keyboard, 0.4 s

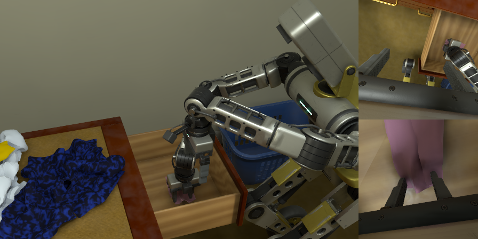R 44 1236 1104, -2 99 11, 95 -1 32, 49. L 66 862 890, 0 100 0, -31 0 95, 110. Camera 1802, 2 62 78, 100 -3 0

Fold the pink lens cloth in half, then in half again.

R> d3 r2 w1 z29
